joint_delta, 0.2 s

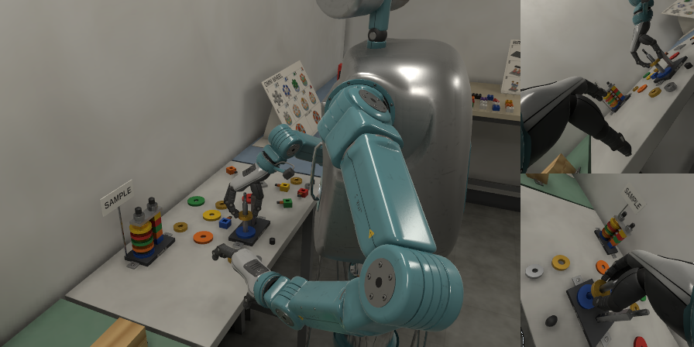R joints 21 18 -57 125 1 -88 40, 352 -20 80, 1 1 -100, 92 39 1, 33, tips 15 20 125, 21 69 125, 4 68 125. L joints -53 60 -6 125 53 24 -22, 274 250 82, 55 -33 -77, -66 40 -64, 96, tips 15 12 123, 21 -106 124, 4 -106 125. Torso joints 352. Base. Camera -36 970 710, 30 -85 -44, -94 -33 0

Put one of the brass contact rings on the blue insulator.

R498501499498498504501485t501505499i500496499m500499500 B500500500
